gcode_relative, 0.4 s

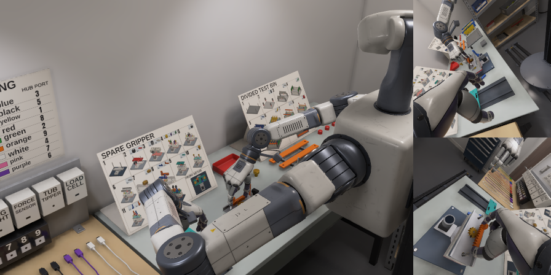R 496 6 104, 0 1 -100, 0 100 1, 38, tips 15 11 124, 15 83 125, 6 45 62, -10 43 56, -22 42 51. L 415 296 169, 0 0 -100, -9 100 0, 67, tips 15 -6 125, 24 -88 126, 6 -88 125, -10 -40 66, -21 -39 59. Base. Camera -325 947 1059, 63 -60 -50, -69 -72 0

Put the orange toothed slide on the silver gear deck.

T1 G91 G1 X-0.3 Y-0.3 Z-5.5 A0.0 B0.0 C0.0 S23.0
T2 G91 G1 X0.0 Y0.0 Z0.0 A0.0 B0.0 C0.0 S67.5
